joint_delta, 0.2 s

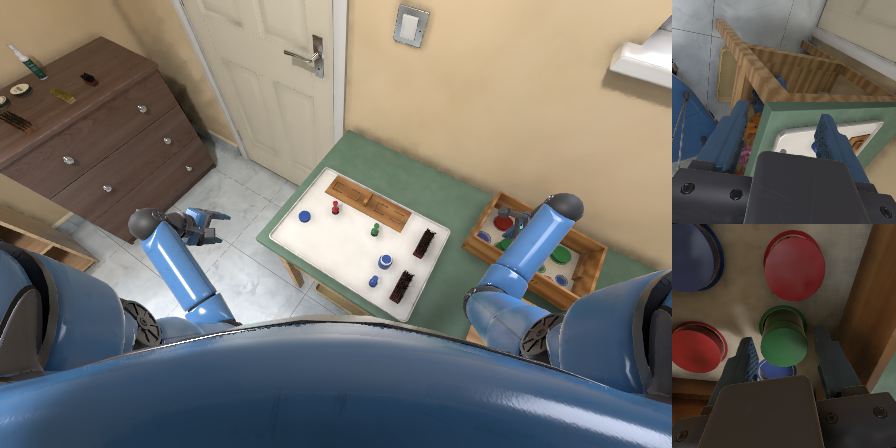R joints 42 19 84 0 -103 65, 428 -535 56, 0 0 -100, -95 31 0, 55. L joints 39 0 111 29 -102 35, 436 371 98, 39 -29 -87, 81 -34 48, 66. Torso joints 671. Base. Camera 94 2 817, 46 1 -89, 3 -100 0

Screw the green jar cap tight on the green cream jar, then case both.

R500500500500500500501 B500500500
